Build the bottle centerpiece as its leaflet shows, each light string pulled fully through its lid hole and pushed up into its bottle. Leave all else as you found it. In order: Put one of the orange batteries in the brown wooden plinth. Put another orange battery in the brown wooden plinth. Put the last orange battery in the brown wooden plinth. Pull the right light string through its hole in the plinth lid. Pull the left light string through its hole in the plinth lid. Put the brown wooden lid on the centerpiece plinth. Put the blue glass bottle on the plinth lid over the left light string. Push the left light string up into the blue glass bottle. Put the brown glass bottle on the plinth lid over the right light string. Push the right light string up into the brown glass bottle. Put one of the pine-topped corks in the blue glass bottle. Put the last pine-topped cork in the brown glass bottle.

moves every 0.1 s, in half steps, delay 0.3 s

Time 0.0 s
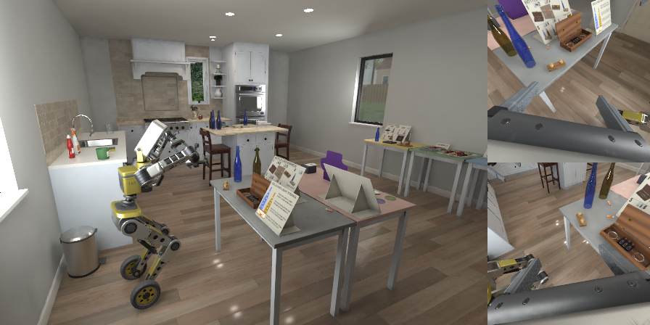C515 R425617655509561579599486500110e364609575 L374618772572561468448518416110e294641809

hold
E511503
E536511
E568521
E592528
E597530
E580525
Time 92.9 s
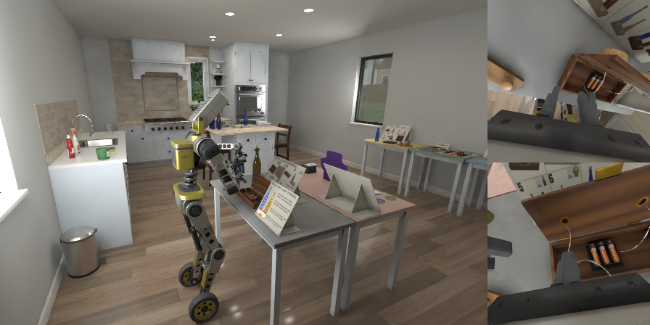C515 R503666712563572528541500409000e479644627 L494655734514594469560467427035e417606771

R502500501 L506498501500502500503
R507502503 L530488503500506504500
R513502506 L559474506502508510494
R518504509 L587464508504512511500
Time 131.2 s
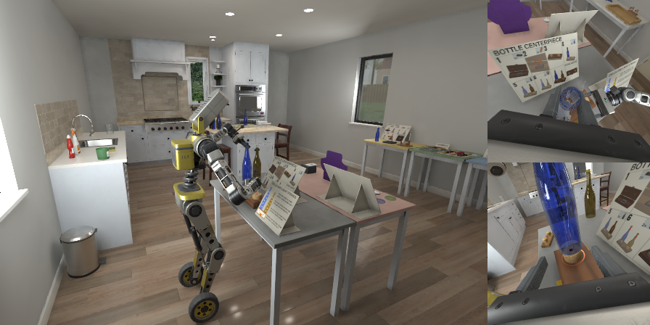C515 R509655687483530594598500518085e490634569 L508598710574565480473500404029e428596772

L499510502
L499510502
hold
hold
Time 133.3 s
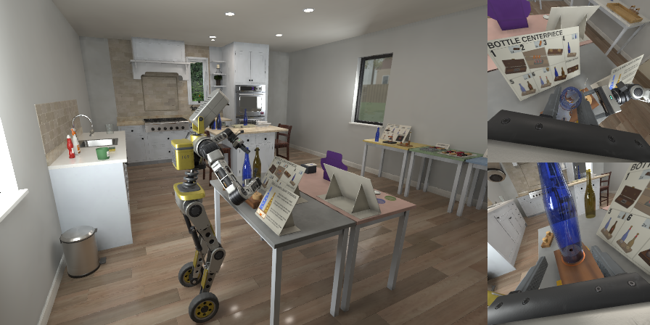C515 R509655687483530594598500518085e490634569 L508608710574564479473500404029e424600772

L500512500
L500498500
hold
hold
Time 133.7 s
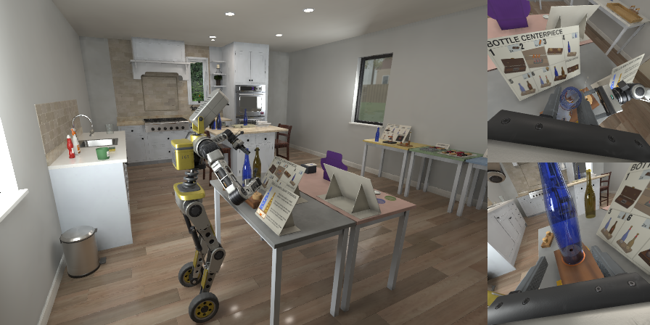C515 R508655687483529594598499518085e490634569 L508609710575563479473500404029e423601772

hold
hold
hold
L500500500500500500531
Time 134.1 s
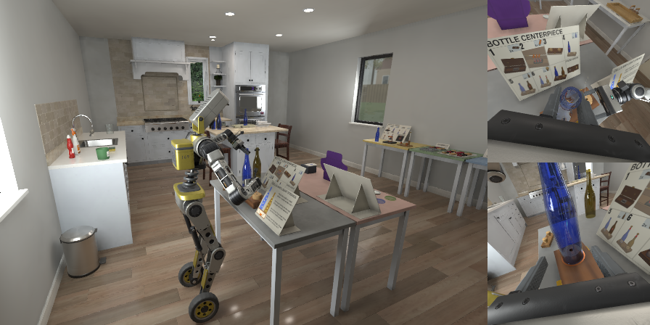C515 R509655687483529594598500518085e490634569 L508609710574564479473500404029e423601772

hold
hold
hold
L497498501
L475480506
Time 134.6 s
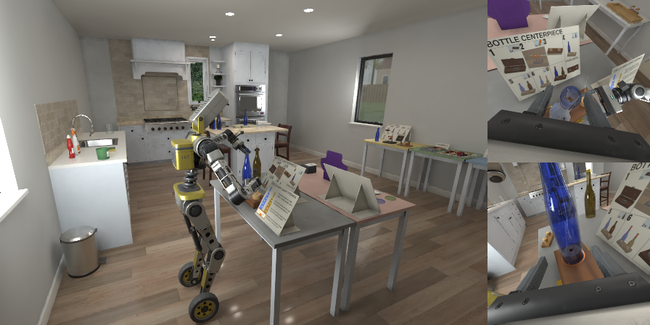C515 R509655687483529594598499518085e490634569 L508609710574564479473500404060e423601772

L452456513
L445448518
L453454524500498500503
L476468551500492500500
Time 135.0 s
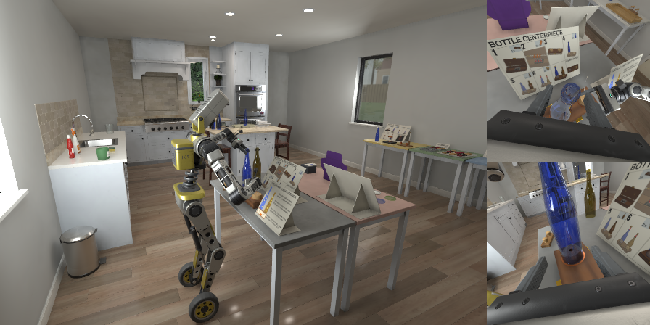C515 R509656687483529594598500518085e490634569 L504606711574564479473500404060e422600773

L501482582501486498500
L517498603502480496500
L526510612503476495500
L531516612503474493500
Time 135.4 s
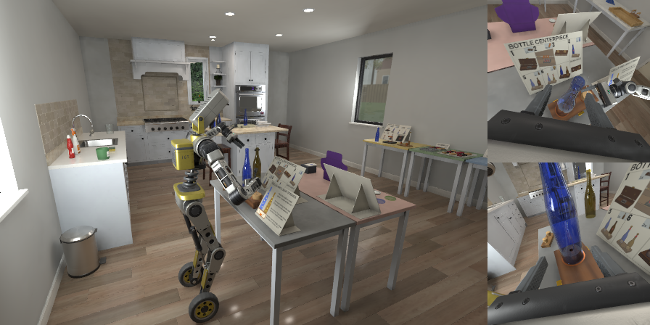C515 R509655687483529594598499518085e490634569 L497597720576563483478500403063e411592776

L533520613504474491504
L530526614502472490500
L527528615502470490500
L526530614503468488500
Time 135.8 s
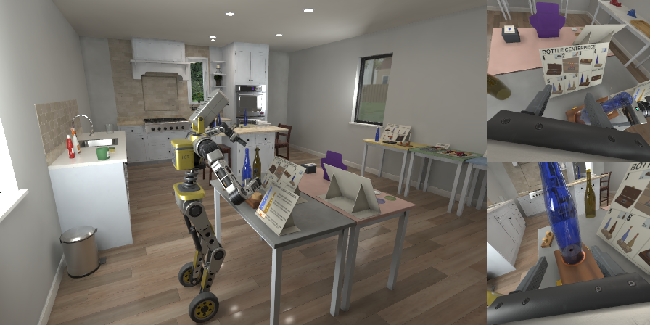C515 R509655687483529594598500518085e490634569 L503599744580560498496503400064e399590776

L524532613505466489500
L522534612505464489500
L520536611504462486503
L517538612505462485500
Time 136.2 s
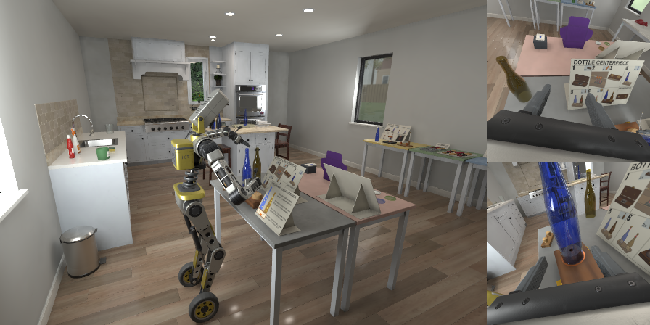C515 R509655687483529594598499518085e490634569 L510606770583553518519504402067e395592776

L513540612505460485500
L514540611505460485500
L516540607505460485500
L522540594504466486500
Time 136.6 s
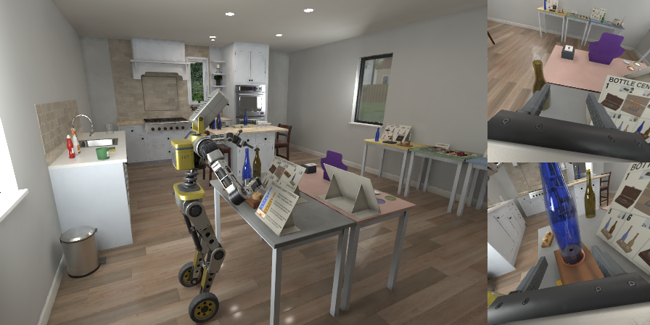C515 R509655687483530594598499518085e490634569 L514615798578543546549504413070e400599775

L528536575502476490500
L521520543501488494500
L509506513
hold
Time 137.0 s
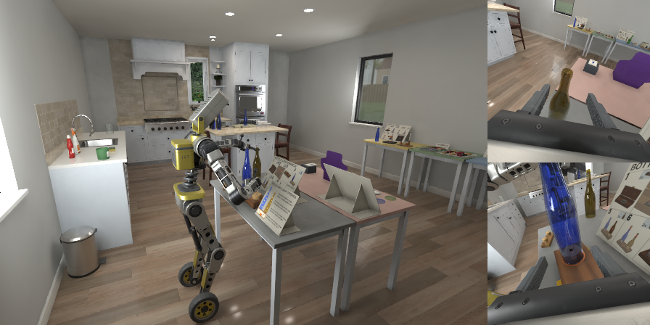C515 R509655687483530594598499518085e490634569 L518623817569535564568501426070e408606772

hold
hold
hold
L522508519500500500503
L544518539500500500491
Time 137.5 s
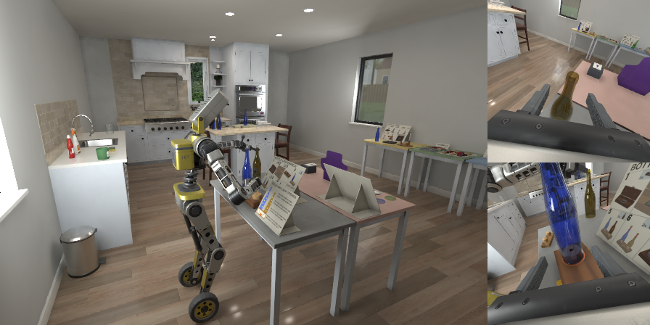C515 R509655687483530594598499518085e490634569 L520624821567534566570500429070e412609771

L548522543
L542518538500500500486
L535516534
L530516530
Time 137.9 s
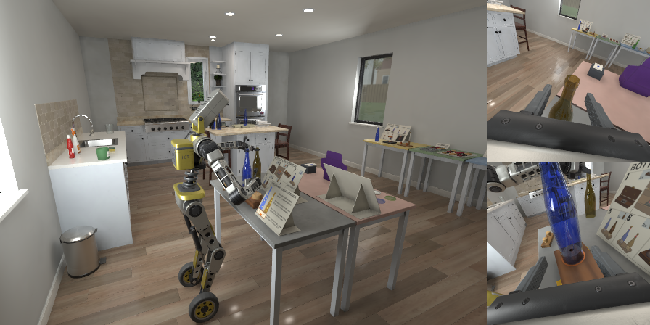C515 R509656687483530594598500518085e490634569 L526627826567534566570500429061e418610770

L518508518
L506502505
hold
L500500500500500500460
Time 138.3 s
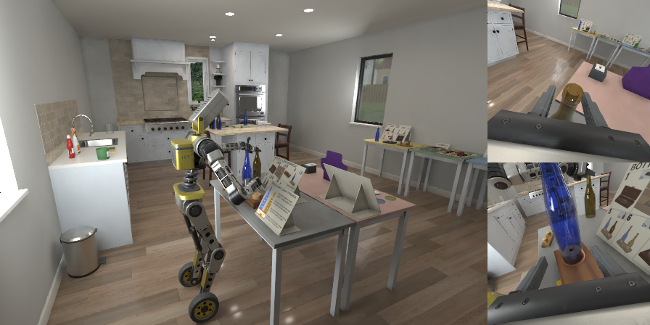C515 R509656687483530594598500518085e490634569 L534631833567534566570500428050e432608766

L503500499500500500460
L500498500500500500460
L500500500
hold
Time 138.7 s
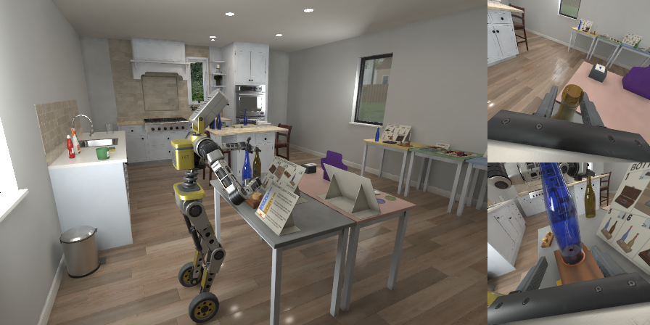C515 R509655687483529594598499518085e490634569 L534631833567534566570500428028e432608766

hold
R490504498505494471493 L500478500
R482510496508488442489 L501454498
R480512495508486433500 L502432487
R483512494506484432497 L500428471501502498500
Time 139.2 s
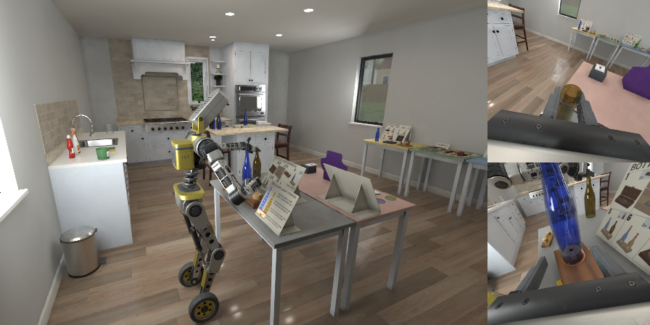C515 R508656687483530594598497519085e490634569 L534631833567535566570500429028e432608766

R486512493504484431500 L504428444501506498500
R487510494504484431497 L508432418501510498500
R489510495501484432500 L509440398501514498500
R492510494500484434500 L508448391501516498500
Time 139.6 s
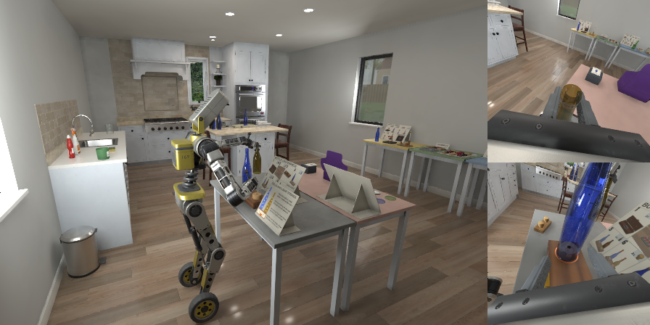C515 R504659686489533594576443529071e487634566 L534615827568535564569500427028e428604769

R494510495499484433500 L509456389501516498500
R494510495497484432496 L508458386501516498500e498504499
R499510493496482434500 L506460385501516498500
R501508494494482433497 L506460385501518498500
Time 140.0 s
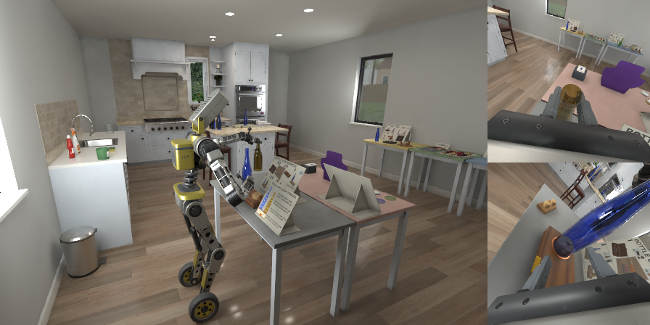C515 R502661685496538593533413537068e487633564 L536604803575535556560500420028e424602771

R503508495492482434500 L506460385501520498500
R503506495492482434500 L504460385500520500500
R506506492490482433500 L502460384500520500500
R506506492487482434496 L502460384501520498500
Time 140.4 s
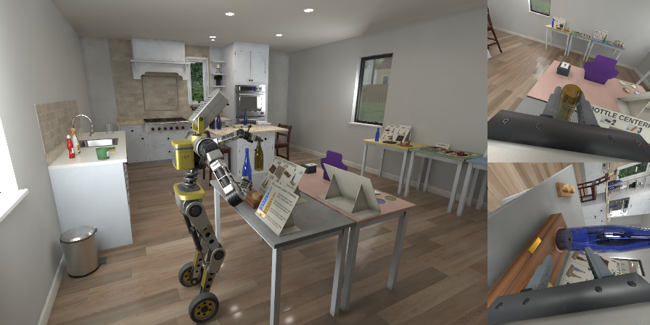C515 R502663684503542591487410542061e486633564 L536597781581534548551500414028e425603771

R506504492486482436500 L500460383499522497500
R508504493486482436500 L500460385499522497500
R511502492482482436500 L498458384501522498500
R513500491480482435495 L496458383501524498500
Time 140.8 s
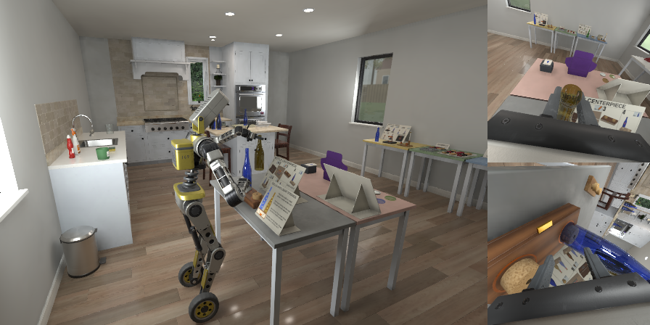C515 R503664682514547587435438544057e485633563 L536587753588535533535500406028e433601769

R516498490479480437500 L495458385501524498500e552490474
R516500490478480439500 L492460386501524498500
R516498490476480438500e520488501 L491458385501526498500
R517496488474480439495 L491460385500526500500
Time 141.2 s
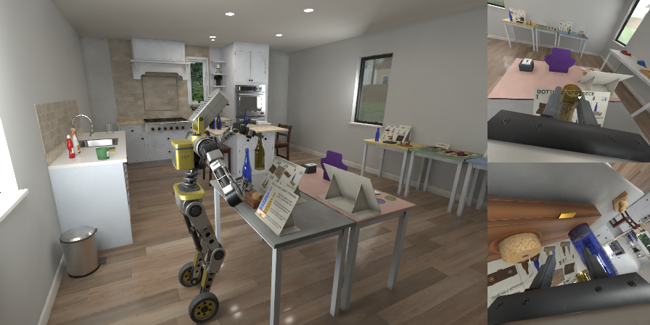C515 R506664680526550583409484538052e486633563 L534579727592535517518501402028e443598764

R519494487471482440500 L489460384498526499500
R519494487470482442500 L487460383498526499500
R520492485468480441500 L484464384501528498500
R522490486466480442500 L485470387501528498500
